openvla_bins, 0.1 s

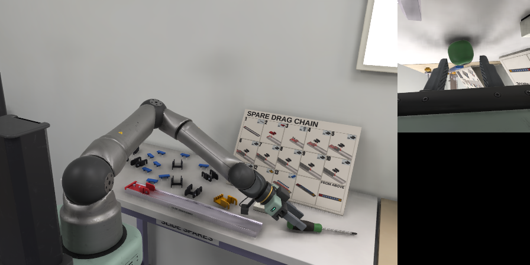R 305 264 1010, 80 60 7, 16 -32 93, 49. Base. Camera 603, 2 -95 -32

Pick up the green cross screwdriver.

130 130 128 128 128 128 108 128 128 128
